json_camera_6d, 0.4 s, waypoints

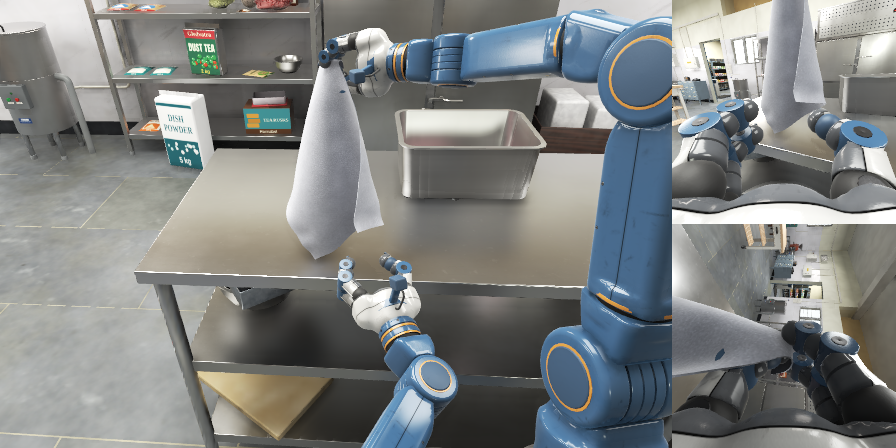R -4 -279 805, -84 -16 51, -12 -88 -47, 0, tips 0 -5 110, 18 7 113, -17 7 113. L 56 76 776, -31 -69 65, 95 -20 24, 45, tips 0 34 116, 15 -33 117, -15 -33 118. Camera 635, -2 -83 -56
{"right": {"position": [-0.004, -0.279, 0.805], "rotation": [-0.522, 0.457, -0.720, -0.119, -0.875, -0.469], "gripper": 0.000, "thumb": [0.000, -0.005, 0.110], "index": [0.018, 0.007, 0.113], "middle": [-0.017, 0.007, 0.113]}, "left": {"position": [0.056, 0.076, 0.776], "rotation": [0.034, -0.693, -0.720, 0.951, -0.199, 0.237], "gripper": 0.045, "thumb": [0.000, 0.034, 0.116], "index": [0.015, -0.033, 0.117], "middle": [-0.015, -0.033, 0.118]}}

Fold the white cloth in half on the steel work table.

{"right": {"position": [-0.004, -0.280, 0.806], "rotation": [-0.522, 0.457, -0.720, -0.119, -0.875, -0.469], "gripper": 0.000, "thumb": [0.000, 0.005, 0.101], "index": [0.015, -0.003, 0.106], "middle": [-0.015, -0.002, 0.106]}, "left": {"position": [0.040, 0.068, 0.799], "rotation": [-0.130, -0.615, -0.778, 0.978, -0.207, 0.000], "gripper": 0.030, "thumb": [0.000, 0.024, 0.113], "index": [0.015, -0.025, 0.115], "middle": [-0.015, -0.025, 0.115]}}
